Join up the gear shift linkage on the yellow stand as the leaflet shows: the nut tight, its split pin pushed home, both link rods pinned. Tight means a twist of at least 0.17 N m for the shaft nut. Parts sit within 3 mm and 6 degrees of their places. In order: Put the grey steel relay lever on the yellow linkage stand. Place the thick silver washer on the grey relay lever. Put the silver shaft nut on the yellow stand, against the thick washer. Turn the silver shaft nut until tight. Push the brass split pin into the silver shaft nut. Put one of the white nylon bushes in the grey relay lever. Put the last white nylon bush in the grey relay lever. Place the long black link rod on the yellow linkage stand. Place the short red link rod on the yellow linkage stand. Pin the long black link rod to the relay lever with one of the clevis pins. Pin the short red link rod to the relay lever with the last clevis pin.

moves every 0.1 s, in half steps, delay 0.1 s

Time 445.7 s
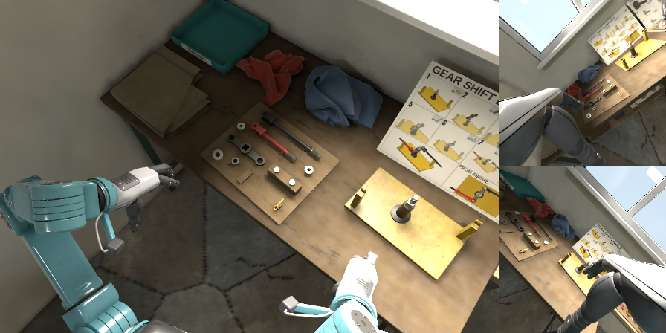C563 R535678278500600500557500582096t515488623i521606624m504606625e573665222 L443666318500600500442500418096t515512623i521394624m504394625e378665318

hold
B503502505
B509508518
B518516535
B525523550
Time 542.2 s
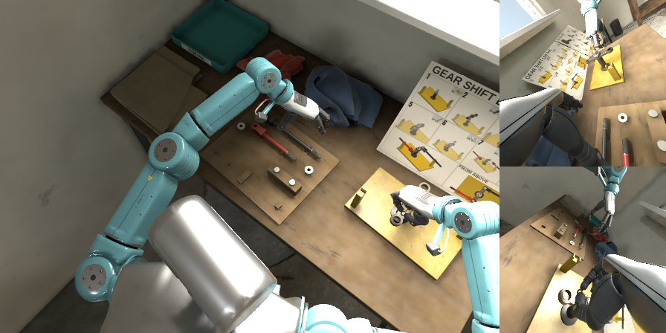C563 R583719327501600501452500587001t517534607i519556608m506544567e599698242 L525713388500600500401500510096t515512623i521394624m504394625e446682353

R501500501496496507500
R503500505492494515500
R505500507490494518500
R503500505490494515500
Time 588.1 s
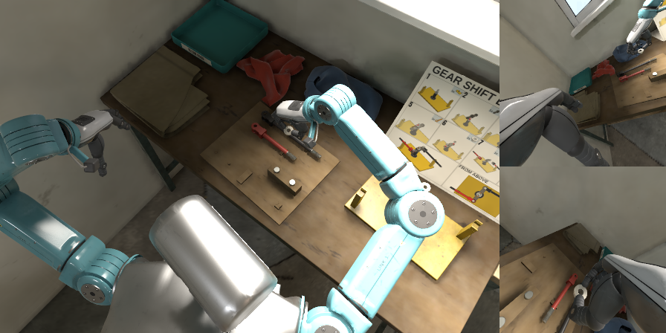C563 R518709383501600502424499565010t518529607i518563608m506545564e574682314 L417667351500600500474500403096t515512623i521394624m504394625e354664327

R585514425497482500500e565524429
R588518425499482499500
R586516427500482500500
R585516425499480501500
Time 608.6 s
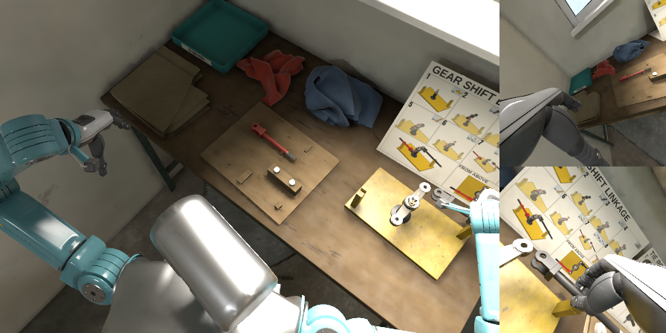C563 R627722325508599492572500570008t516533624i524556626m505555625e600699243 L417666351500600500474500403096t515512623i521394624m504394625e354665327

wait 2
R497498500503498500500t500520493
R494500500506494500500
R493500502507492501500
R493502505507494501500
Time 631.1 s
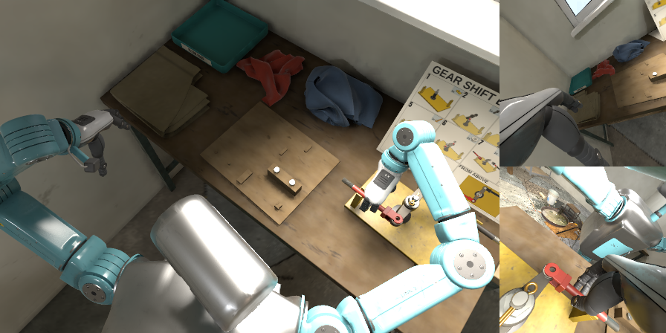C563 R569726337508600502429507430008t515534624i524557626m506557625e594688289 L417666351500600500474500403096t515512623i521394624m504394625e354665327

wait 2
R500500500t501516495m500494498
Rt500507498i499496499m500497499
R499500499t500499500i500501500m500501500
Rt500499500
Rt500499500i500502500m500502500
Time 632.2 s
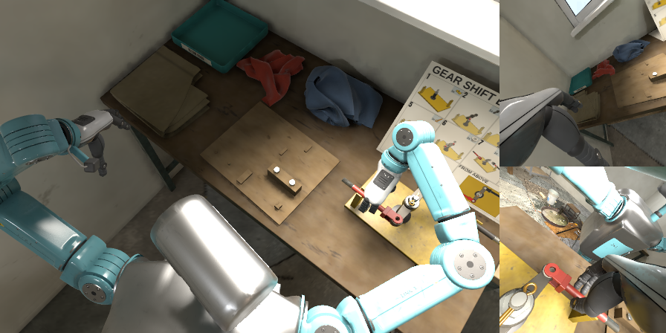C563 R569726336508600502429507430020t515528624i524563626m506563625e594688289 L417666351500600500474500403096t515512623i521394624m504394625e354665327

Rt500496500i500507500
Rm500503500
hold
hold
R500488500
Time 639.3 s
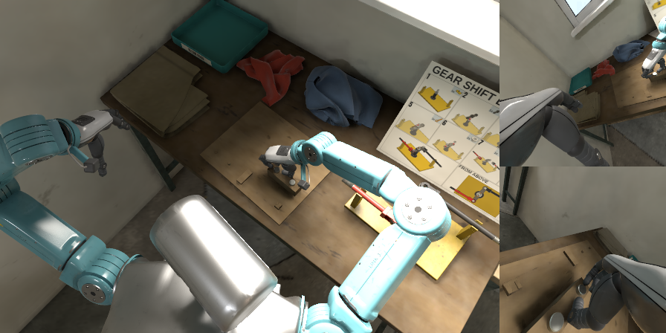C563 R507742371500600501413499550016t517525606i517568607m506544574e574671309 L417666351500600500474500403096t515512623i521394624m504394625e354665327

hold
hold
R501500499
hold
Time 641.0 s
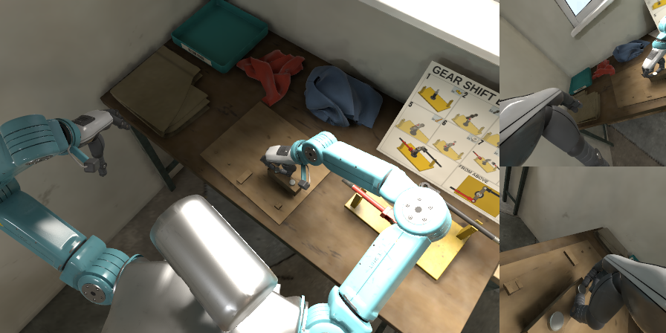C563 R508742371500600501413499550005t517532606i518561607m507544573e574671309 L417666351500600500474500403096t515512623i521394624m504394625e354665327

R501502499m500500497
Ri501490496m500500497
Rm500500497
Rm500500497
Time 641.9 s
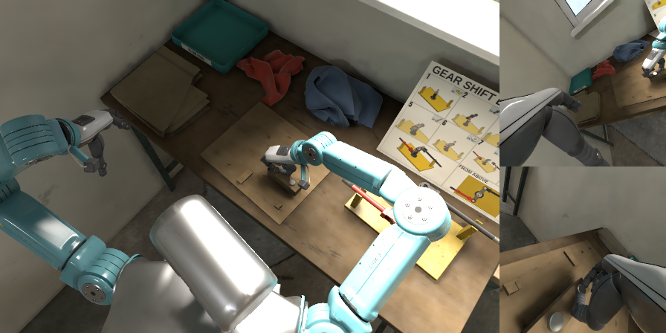C563 R507742371500600501413499550004t518533606i518560608m507544565e574671309 L417666351500600500474500403096t515512623i521394624m504394625e354665327

R500468500
R503454500i502490495m500501498
R507452498
R521452494
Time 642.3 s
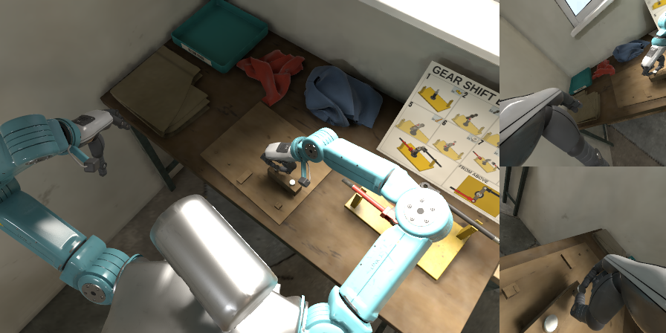C563 R508735371500600501413499550005t518533606i518560608m507545563e575669307 L417666351500600500474500403096t515512623i521394624m504394625e354665327

R536452492i502491495e518486471
R557446487500498500500t501507497e529488459
R575442481
R588438476500498500500
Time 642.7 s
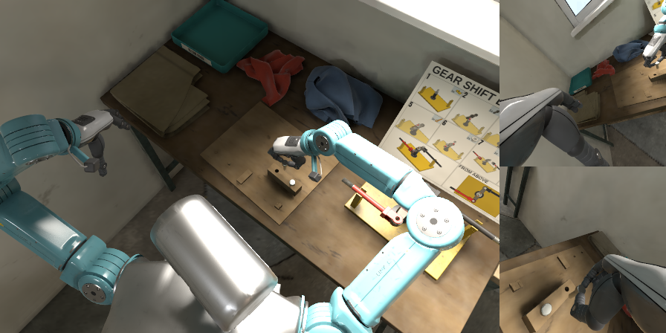C563 R517725369500600501413499549005t518533606i519560608m507545562e581667299 L417666351500600500474500403096t515512623i521394624m504394625e354665327

R593440476t501508496i502490495
R595450477499498499500e532506448
R599466478499498499500e528510453
R606482477499496499500e528518456
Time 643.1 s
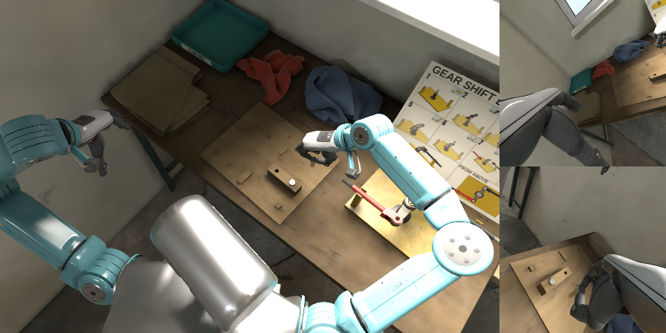C563 R536714364500600501412499548005t518533606i520560608m507545562e588669288 L417666351500600500474500403096t515512623i521394624m504394625e354665327

R610494475e530524457
R609498474e526524462
R609498474500498500500e521522465
R607502472e518522471
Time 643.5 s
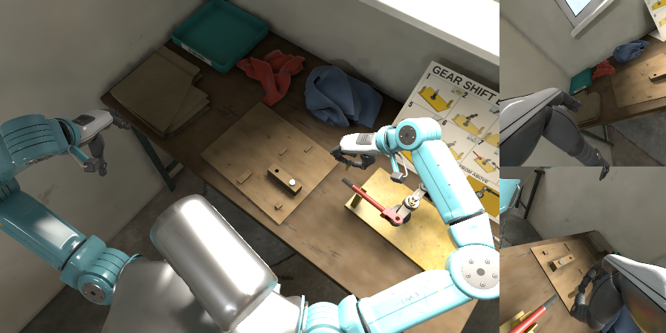C563 R558712358500600501412499547005t518533606i520560608m507545562e594674280 L417666351500600500474500403096t515512623i521394624m504394625e354665327

R607502472499498499500e514520475
R607500472500498497500e509514484
R608500475e505512494
R608500478499498499500e502506504
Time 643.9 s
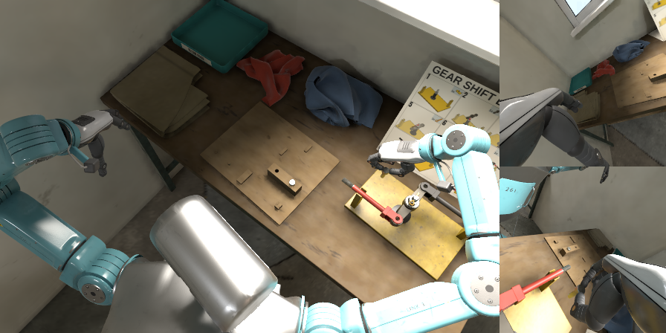C563 R581712352500600502411499545005t518533606i520560608m507545562e596678276 L417666351500600500474500403096t515512623i521394624m504394625e354665327

R606500477499498499500
R589506478
R566514483500498497500
R536512492
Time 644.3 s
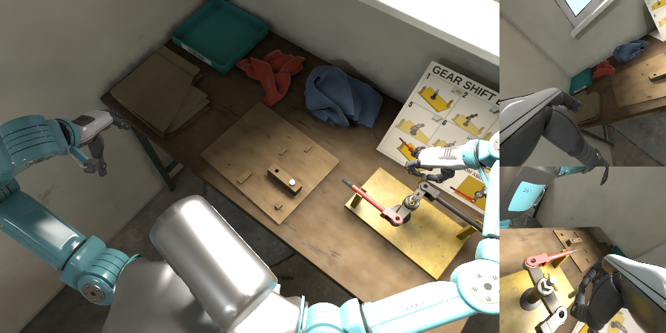C563 R600713348500600502410499544005t518533606i520560608m507545562e596680278 L417666351500600500474500403096t515512623i521394624m504394625e354665327

hold
R501498501499500499500
hold
hold
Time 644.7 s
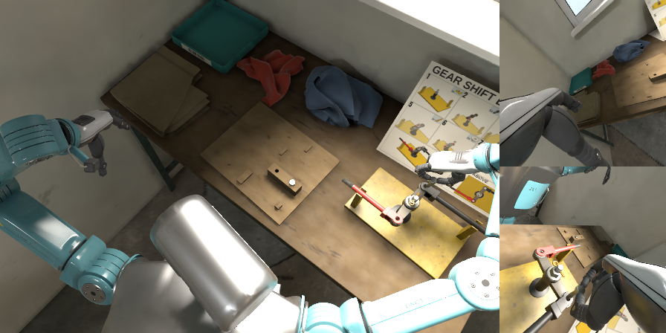C563 R604714347500600501410500544005t518533606i520560608m507545562e596680279 L417666351500600500474500403096t515512623i521394624m504394625e354665327

hold
R500500500
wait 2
R502506504502500504500
R503508508505500507500
R503508505505500507500
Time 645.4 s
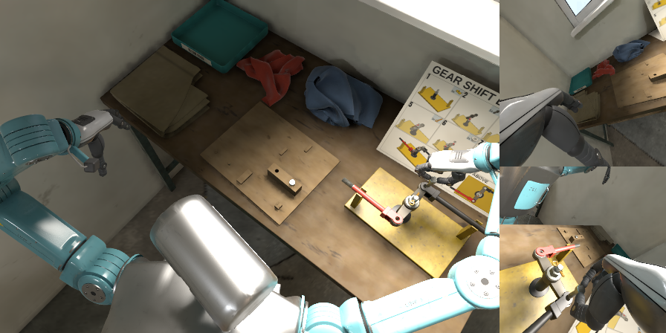C563 R604714347499600502410498544005t518533606i520560608m507545562e596681279 L417666351500600500474500403096t515512623i521394624m504394625e354665327

hold
hold
hold
hold
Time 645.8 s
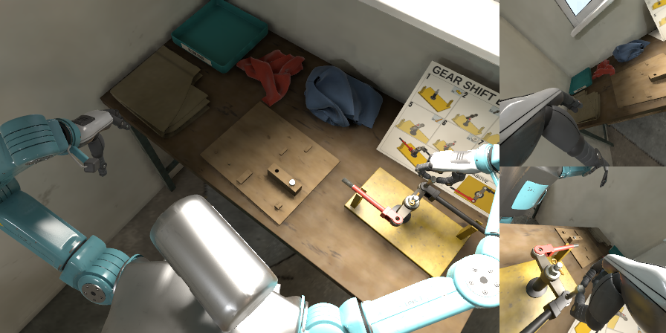C563 R604715348497600504410495543005t518533606i520560608m507545562e596681279 L417666351500600500474500403096t515512623i521394624m504394625e354665327

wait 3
R500504500
R499506501
R499506501
R497504500
R497504500
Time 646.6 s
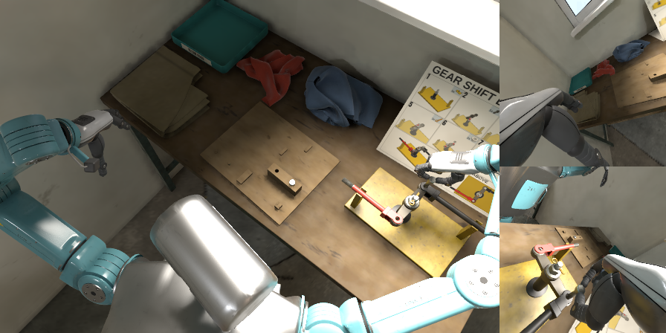C563 R604716348497600503410495543005t518533606i520560608m507545562e596682279 L417666351500600500474500403096t515512623i521394624m504394625e354665327

R500504500
R501506499
hold
R500504500
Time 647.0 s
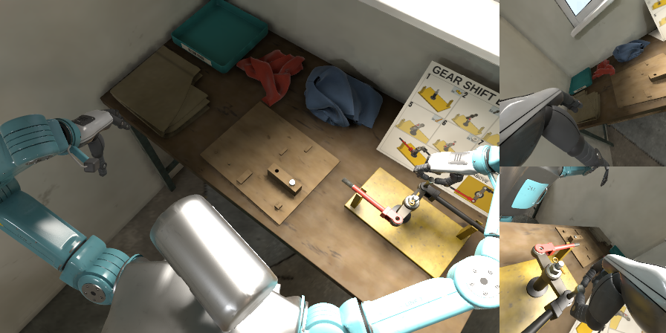C563 R604717348497600503410495543005t518533606i520560608m507545562e597682279 L417666351500600500474500403096t515512623i521394624m504394625e354665327

R501504501
R501506501
R501506501
R499506501t502508497i501490494
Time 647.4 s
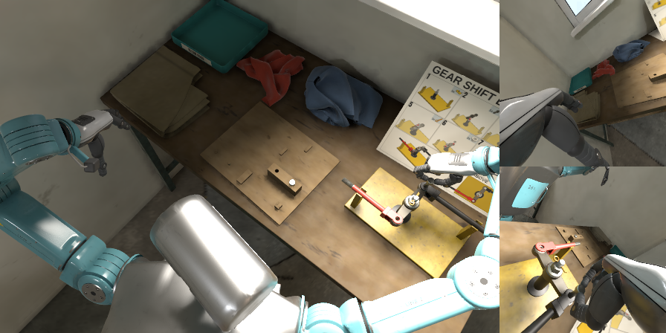C563 R604718348497600504410495543005t518533606i520560608m507545562e597683279 L417666351500600500474500403096t515512623i521394624m504394625e354665327

R497508500
R499510499
R500510500
R501510501
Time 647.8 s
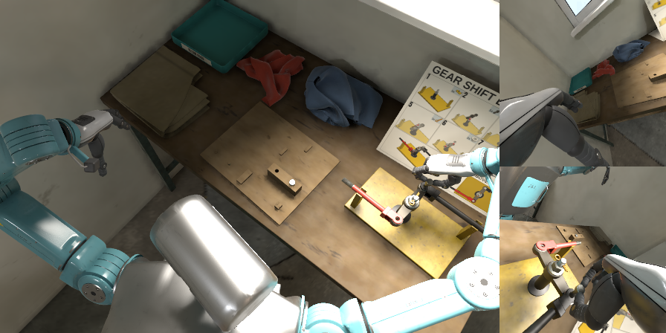C563 R604720348497600503410495543005t519532607i520560608m507545562e597683278 L417666351500600500474500403096t515512623i521394624m504394625e354665327

R501510501
R501512499
R501512499t501507497i500491494
R501512499t501503498i500494496
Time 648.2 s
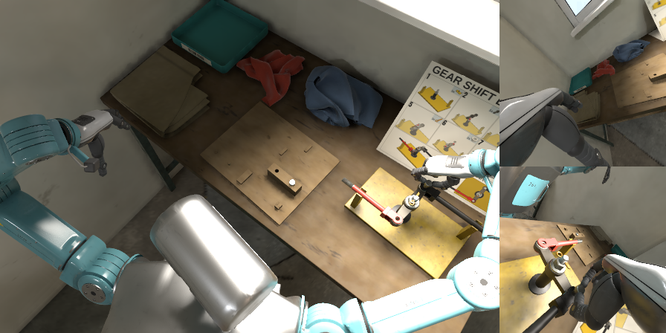C563 R604722348497600504410495544005t519532607i520560608m507545562e597684278 L417666351500600500474500403096t515512623i521394624m504394625e354665327

R501510501t500502499i499495497e500496500
R501510501
R500506500
hold
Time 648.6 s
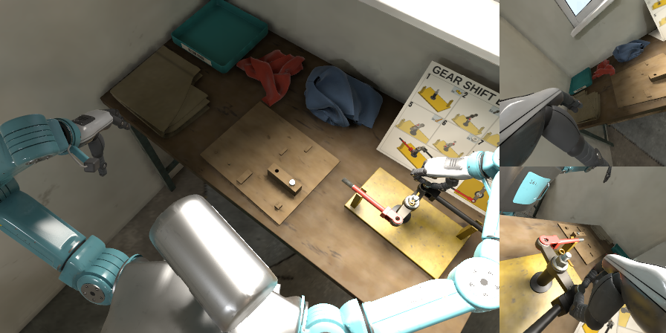C563 R604724348497600504410495543005t519532606i518560607m507545562e597684278 L417666351500600500474500403096t515512623i521394624m504394625e354664327

hold
R500500500
hold
Ri501497498
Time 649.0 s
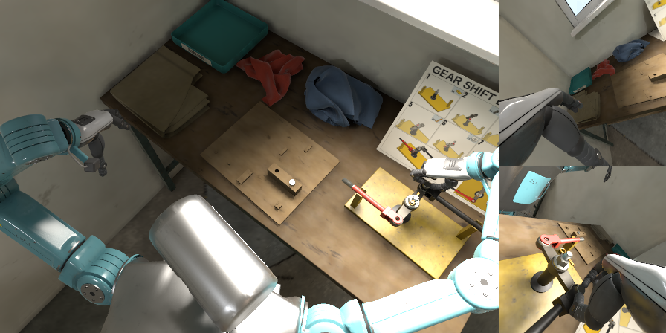C563 R604725348497600503410496543005t519532607i518560607m507545562e597684278 L417666351500600500474500403096t515512623i521394624m504394625e354664327

Rt500501500i500499500
Rt500499500i500501500
Rt500498500i500501500
Rt500498500i500502499
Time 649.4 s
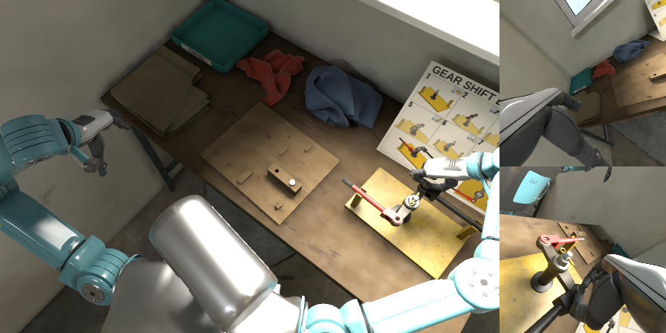C563 R604725348497600503410495544007t519531607i518561608m507545562e597684278 L417666351500600500474500403096t515512623i521394624m504394625e354664327

Rt500497500i500502499
Rt499495500i499506500m500499502
Rt499494501i499507501m500499506
Rt498496500m500500507
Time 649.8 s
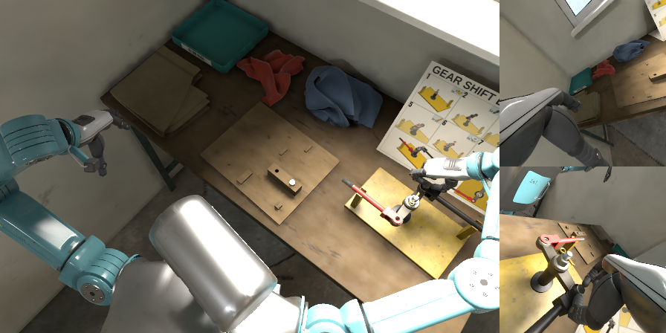C563 R604725348497600504410495543013t519527607i518565607m507544563e597684278 L417666351500600500474500403096t515512623i521394624m504394625e354664327

Ri500503500m500500506
Rt499499499m500500506
hold
R500496500m500499503
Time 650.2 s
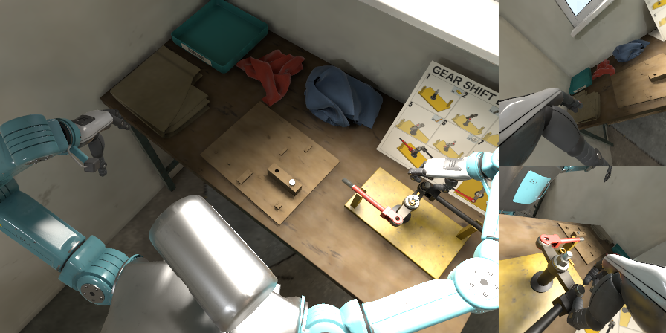C563 R604725348497600504410495543017t517524607i517569608m507544571e597684278 L417666351500600500474500403096t515512623i521394624m504394625e354664327

R501484499
R500468497m500500501
R497452500499500499500
R497446503496500496500
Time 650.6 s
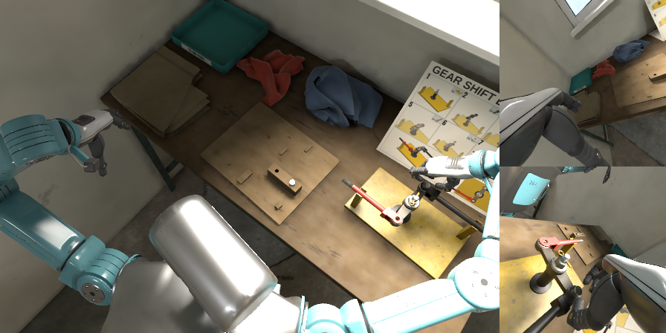C563 R604720348497600503410495544017t517524606i517570608m507543574e597682279 L417666351500600500474500403096t515512623i521394624m504394625e354664327

R499448504497500495500
R499456501497500495500
R500474500
R500490500
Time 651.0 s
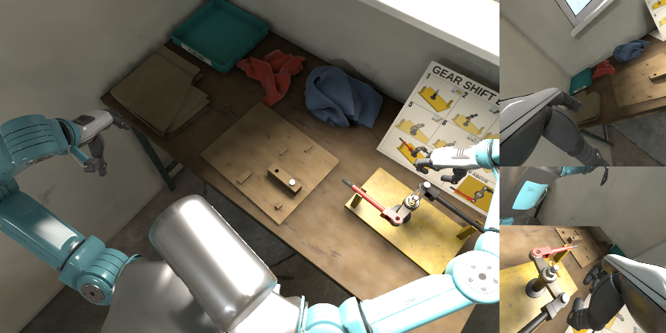C563 R604710348500600501410499544018t517524606i517570608m507544574e595678282 L417666351500600500474500403096t515512623i521394624m504394625e354664327

hold
hold
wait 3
R478500504500504500500t500501500i500499500e502494483
R452498509500508500500t500504499i500496499m500500498
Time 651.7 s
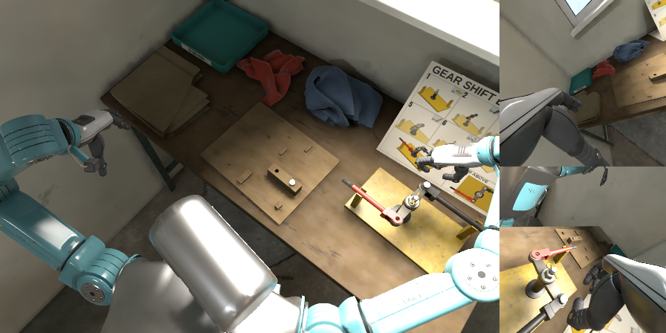C563 R603710349500600501410500544018t517524606i517570608m507544574e595678281 L417666351500600500474500403096t515512623i521394624m504394625e354665327

R426498514500514500500t500501500i500499500m499500500
R409496518500518500500
R398500519501520501500m500500501
R392502519501520501500
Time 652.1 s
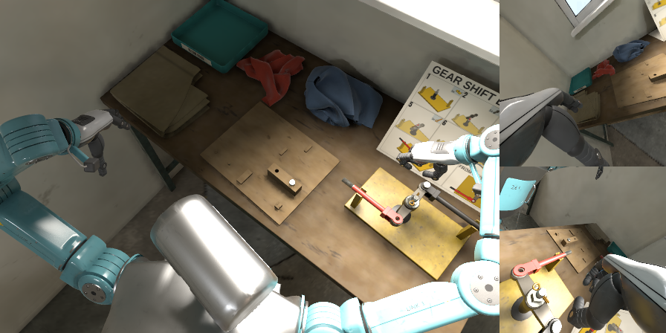C563 R588709352501600501415501553015t517526606i517568608m506544574e596678274 L417666351500600500474500403096t515512623i521394624m504394625e354665327

R392504519501520501500
R394508521501522501500
R396520521501522501500
R398534519501522501500
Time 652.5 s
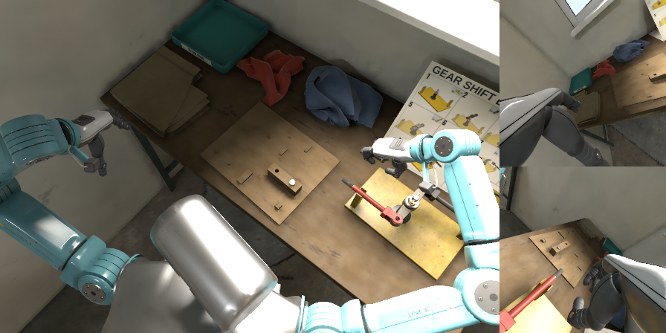C563 R566711356501600501424500565016t517525606i517568608m506544574e596677274 L417666351500600500474500403096t515512623i521394624m504394625e354665327

R400548516499520501500e490484518
R403554513499520501500e489486525
R402554515501520501500e487492536
R399552515501520501500
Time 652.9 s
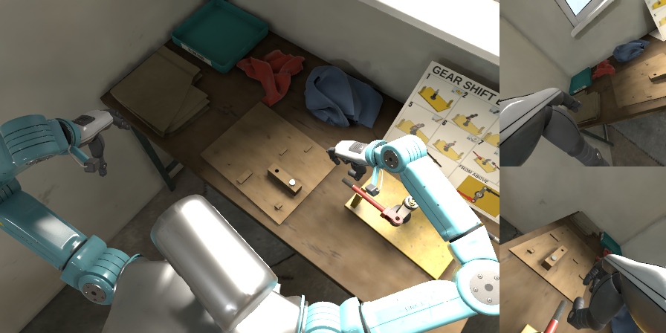C563 R545720359501600500435501576016t517525606i517568608m506544574e594674279 L417666351500600500474500403096t515512623i521394624m504394625e354665327

R400550513501520501500
R409550513501520501500
R427548510501518501500
R450544509500514500500e477498544
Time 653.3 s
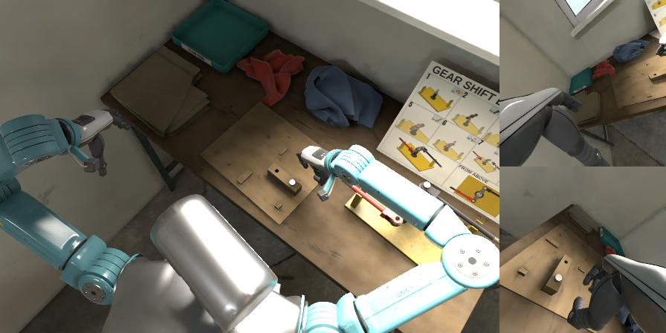C563 R526730362501600501446500584016t517525606i517568608m506544574e587669290 L417666351500600500474500403096t515512623i521394624m504394625e354665327

R473526506e490508526
R492510503501502501500e499510510
hold
hold
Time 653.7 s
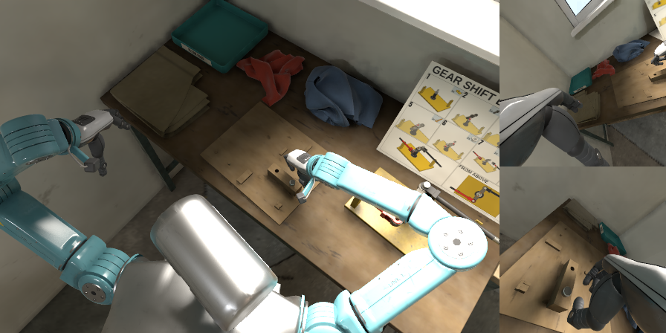C563 R521735363501600501450500586016t517525606i517568608m506544574e586670294 L417666351500600500474500403096t515512623i521394624m504394625e354665327

hold
hold
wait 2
R497502497
R494506498
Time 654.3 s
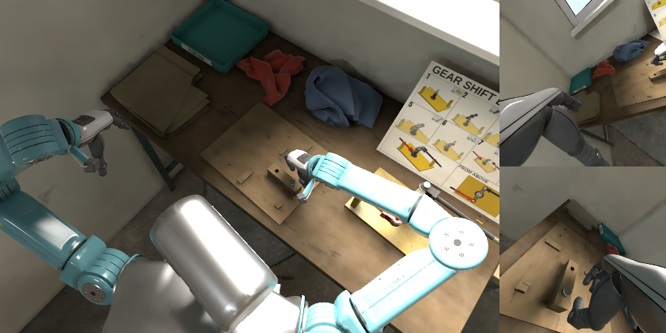C563 R521735363501600501450499586016t517525606i517568608m506544574e586670294 L417666351500600500474500403096t515512623i521394624m504394625e354665327

R494508495
R493508493
R493508493
R494508495
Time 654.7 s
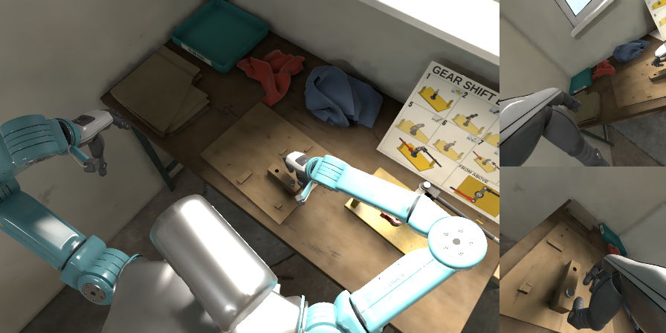C563 R520737362501600501450499586016t517525606i517568608m506544574e586671295 L417666351500600500474500403096t515512623i521394624m504394625e354665327

R494508495
R494510495
R496510496
R497510497
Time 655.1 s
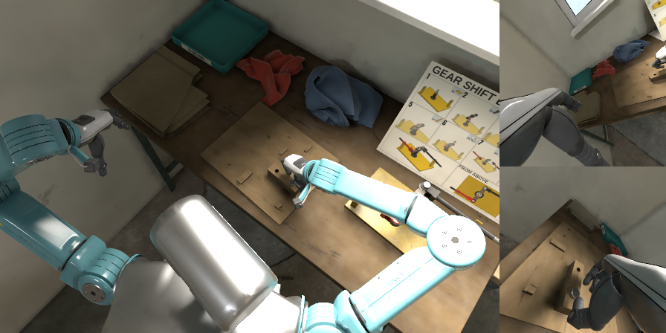C563 R518738361501600501450499586016t517525606i517568608m506544574e585671295 L417666351500600500474500403096t515512623i521394624m504394625e354665327

R497510497
R499510499
R499510501
R500510503
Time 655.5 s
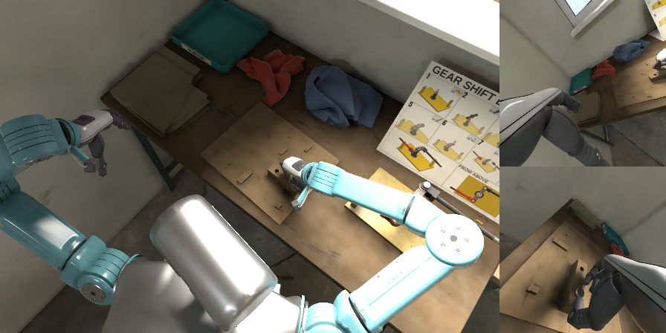C563 R518740360501600501450499586016t517525606i517568608m506544574e585672296 L417666351500600500474500403096t515512623i521394624m504394625e354665327

R500512503
R501510501
R500508500
R500500500
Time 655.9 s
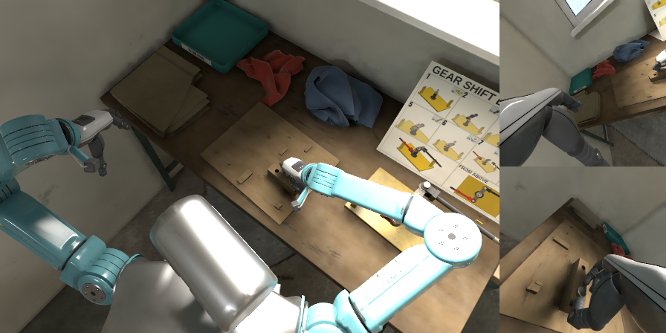C563 R518742361501600501450499586016t517525606i517568607m506544574e585673297 L417666351500600500474500403096t515512623i521394624m504394625e354665327

hold
hold
Ri499501501
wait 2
Rt500505501i500496501
Rt500505500
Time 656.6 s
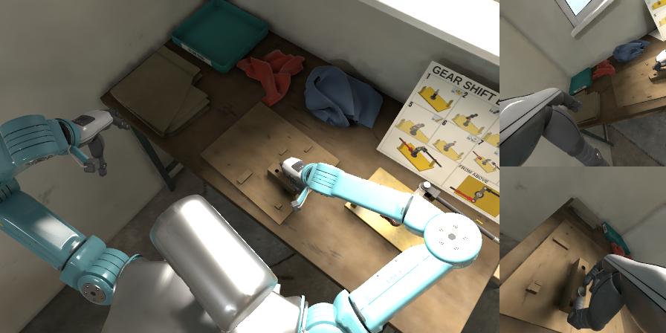C563 R518742361501600501450499586016t517525606i517568607m506544574e585673297 L417666351500600500474500403096t515512623i521394624m504394625e354665327

Ri501495500
Ri501495500
Rt500497500i501495500
Ri500495500
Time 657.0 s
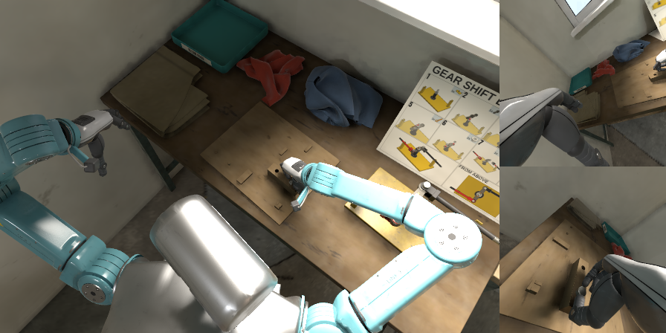C563 R518742361501600501450499586008t517529606i518562608m506544574e585673296 L417666351500600500474500403096t515512623i521394624m504394625e354665327

Ri500495500
Ri500495500
Ri500495500
Rt500501500i500499500
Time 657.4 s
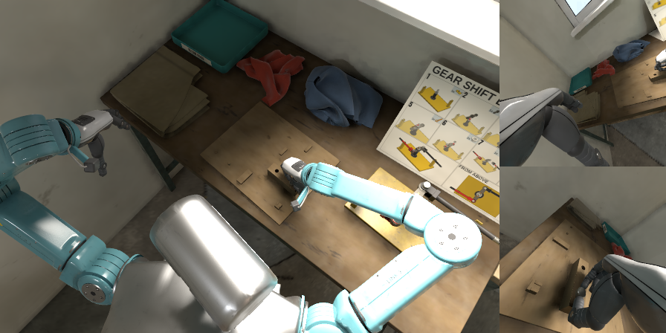C563 R518742361501600501450499586009t517526606i518558608m506544574e585673297 L417666351500600500474500403096t515512623i521394624m504394625e354665327

R501502499t501505499i501497498m500500499
Rt501509497i502494496m500500497
Rt501510496i502491495
Rt500509496i501489494m500500497
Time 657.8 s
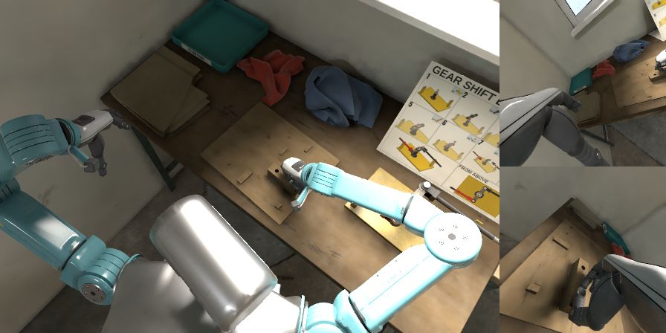C563 R518742361501600501450499586006t518530606i519558608m506544572e585673296 L417666351500600500474500403096t515512623i521394624m504394625e354665327

Ri501489494m500500497
Rm500500497
Rm500500497
R500498500
